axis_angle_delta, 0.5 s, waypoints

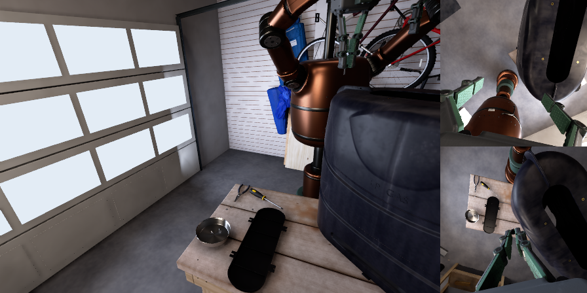R 581 -377 1619, 0 0 -100, 18 98 0, 11. L 510 -16 1671, 0 0 -100, 0 -100 0, 138. Camera 1146 -848 1656, -91 14 -38, 19 98 -10

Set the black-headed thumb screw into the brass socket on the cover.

right position: 4.8 9.3 -3.2; rotation: -0.04 0.99 0.13 0.9; gripper: 0.7
left position: 0.0 0.1 0.0
